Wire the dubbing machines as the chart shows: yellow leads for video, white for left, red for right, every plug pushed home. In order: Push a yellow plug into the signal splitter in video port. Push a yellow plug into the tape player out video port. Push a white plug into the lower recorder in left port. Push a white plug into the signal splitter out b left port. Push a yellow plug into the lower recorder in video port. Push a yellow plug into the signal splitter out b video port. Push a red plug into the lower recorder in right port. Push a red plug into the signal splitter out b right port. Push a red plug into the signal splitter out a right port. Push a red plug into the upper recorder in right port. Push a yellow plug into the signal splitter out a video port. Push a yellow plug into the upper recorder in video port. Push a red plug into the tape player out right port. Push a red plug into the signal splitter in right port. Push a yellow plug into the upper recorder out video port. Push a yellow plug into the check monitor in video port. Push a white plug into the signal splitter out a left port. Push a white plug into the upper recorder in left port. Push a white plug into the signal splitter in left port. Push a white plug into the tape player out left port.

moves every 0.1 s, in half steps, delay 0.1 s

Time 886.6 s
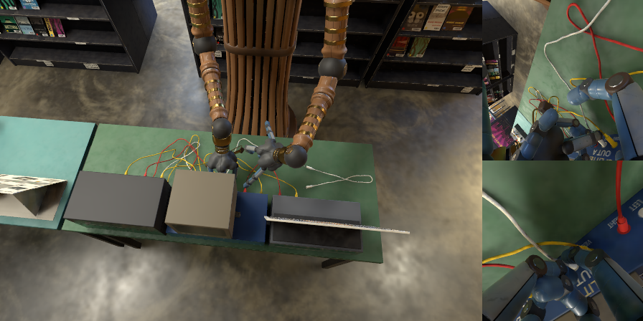C566 R474809356497583444496444417000t500516656i511501679m500476611r491501678e455739498 L510790386451577542581558488025t500522663i643500660m500477663r354500658e587730453

hold
hold
Rt500503497i507500501r493500501
Rt500502498
Ri507500501r493500501
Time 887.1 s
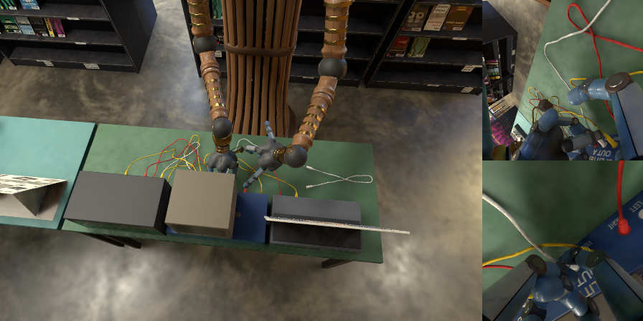C566 R474809357497583444495444417000t500516655i511502679m500476611r490503678e456740499 L510790386451577542581558488025t500522663i643500660m500477663r354500658e587730453

Rt500502499i505499501r493499501
Rt500503498i502498500r497498500
Rt500504494r499498500
Rt500504494r500498500
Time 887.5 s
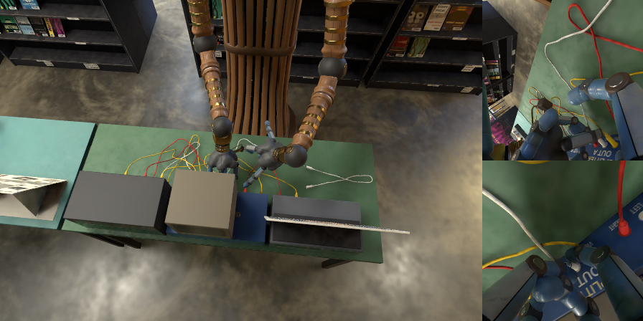C566 R474809358497583444496444417000t500515657i516502679m500476611r483503679e456740499 L510790387451577542581558488025t500522663i643500660m500477663r354500658e587730453

Rt500504494
Ri501498500
hold
hold
R502476519499498497500t500502498 L501498503500490496500
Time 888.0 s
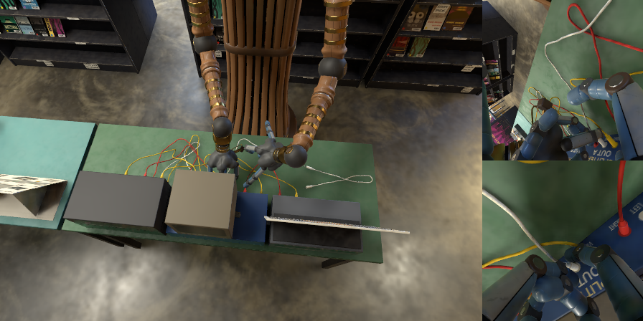C566 R475809358497583444496444417000t500517652i516501678m500476611r483502678e456740499 L510790386451577542581558488025t500522663i643500660m500477663r354500658e587730453

R503454539499496493500 L503496504503480490500
R503442557500494487500t500502499 L504496506504474488500
R504440572499490479500 L504496506504470488500
R506444581499488475500t500502500 L506496505504468488500
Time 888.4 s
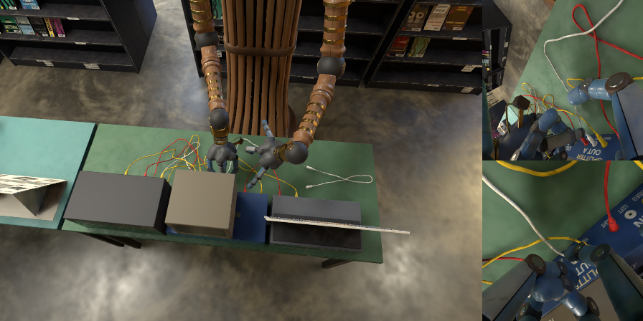C566 R475801365503583444495444417000t500517652i517500678m500476611r483501678e457740508 L510790386450579537585553500025t500522663i643500660m500477663r354500658e586732457

R506450586499488475500t500502500 L508498506504468487500
R507454584497488474500t500502500 L509500504504468487500
R507458580498488472500t500503498e524488568 L511498505504470487500
R506464572499486470500t500504495 L514498507504470487500
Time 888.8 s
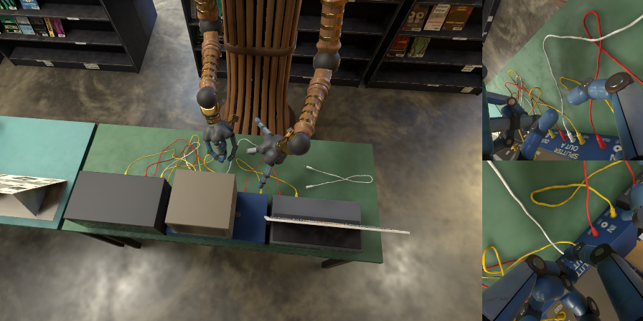C566 R477790384523580444492445417000t500515656i517500678m500476611r483501678e462738527 L512789387450582527586545523025t500522663i643500660m500477663r354500658e583735466

R505470565498484468500 L516498508504468487500
R504474560498484468500t500504494 L515498510504468488500
R501474556498484468500 L515498510503468486500
R502474555498484468500 L520498510503468486500
